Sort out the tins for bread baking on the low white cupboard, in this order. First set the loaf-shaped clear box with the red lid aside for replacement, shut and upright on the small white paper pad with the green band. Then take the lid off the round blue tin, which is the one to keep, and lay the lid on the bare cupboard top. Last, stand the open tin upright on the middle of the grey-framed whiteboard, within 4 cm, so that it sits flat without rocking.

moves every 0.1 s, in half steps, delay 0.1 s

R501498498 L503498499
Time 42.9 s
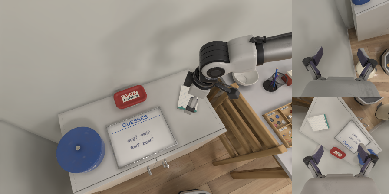C563 R539635317500600500462500408096e610549302 L430653154458567561590539520096e487552091

R499504502497508501500
R493516507490518501500
R485528517482530503500
R481538523476542504500 L501500498
R477544526474550505500
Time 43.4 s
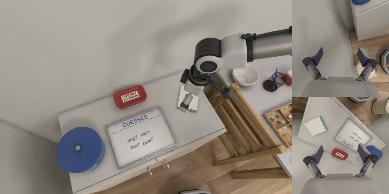C563 R537638319499600493450493414096e608552304 L430652154458567561590539519096e487551091

R475546529472552504500
R475546529472552504500
R474546526472552507500
R474544526472552507500
R473544528472554507500
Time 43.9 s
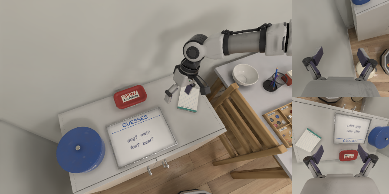C563 R529652327485593468415471455096e600563311 L430653154458567561590539519096e487552091

R472546530474554505500
R473544528472552504500
R473544528471552505500
R473544528472552507500
R472546530472554507500
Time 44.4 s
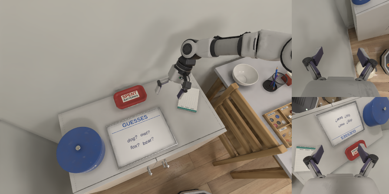C563 R522663335465583457407463504096e593575316 L430653154458567561590539519096e487552091

R472544530474554505500
R472544530474554505500
R473544528472554507500
R472546530471554505500
R472544530471554505500
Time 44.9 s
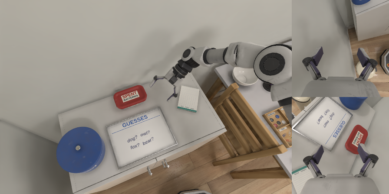C563 R514678345439569460427470561096e586588319 L430653154458567561590539519096e487552091

R472544530472554507500
R472544530474554505500
R475542529474552505500
R476540527475550506500
R479534522479542504500
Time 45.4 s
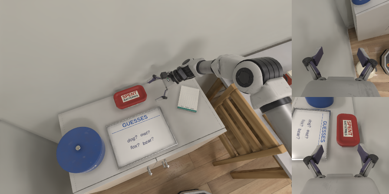C563 R507689353423559475461487591096e578600319 L430653154458567561590539519096e487551091

R486524515485530502500
R490514508491520504500
R494506501496512502500
R498500499497506501500
hold
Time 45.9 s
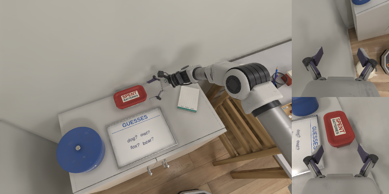C563 R503696358417554488486499599096e573606318 L430653155458567561590539519096e487552091

hold
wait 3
R503494495
hold
hold
hold
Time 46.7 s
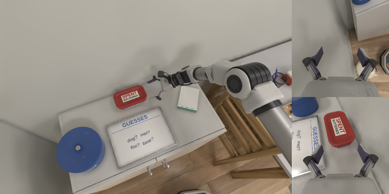C563 R503695357417554488486500599096e574606318 L430653154458567561590539519096e487552091

R495518497
R486542496
R475554494
R466554493
R459544491502502501500
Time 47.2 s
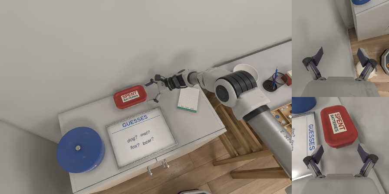C563 R499704357417554488486501599096e568614316 L430653154458567561590539519096e487552091

R457528490
R460518489
R466512491
R480506495
hold
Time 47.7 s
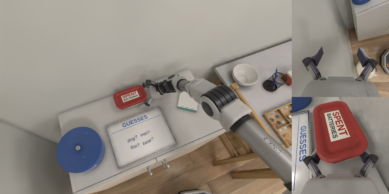C563 R489711355417554489487500599096e560627310 L430653154458567561590539519096e487551091

R501498498
R501496498500500500464
hold
hold
hold
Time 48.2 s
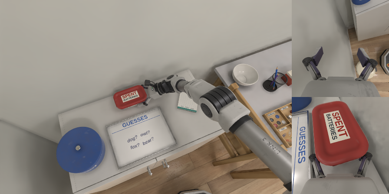C563 R488712355417554489487500599081e559628310 L430653154458567561590539519096e487551090

R502496497
R504484498
R503470499
R502464497
R500468496
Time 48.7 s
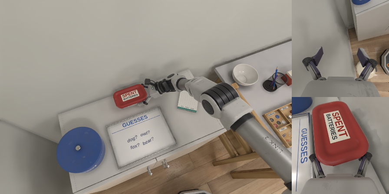C563 R488708356417554489487500599081e560624311 L430653155458567561590539519096e487552091

R502476497
R501484498
hold
hold
hold
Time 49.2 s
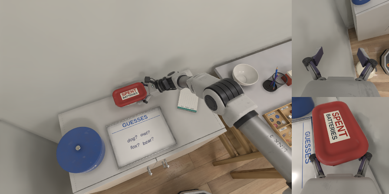C563 R488704355417555489487500599081e560619312 L430653154458567561590539519096e487551091

R526496500502498501500
R551496501500494500500
R577496505499492502500
R595496507500490500500
R605498506500488500500
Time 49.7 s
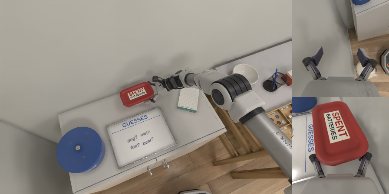C563 R497704356417554486484500599081e566617315 L430653154458567561590539519096e487551090

R606498507500486500500
R608498508500486500500
R606498507498488499500
R607498505498488499500
R609498506500486500500
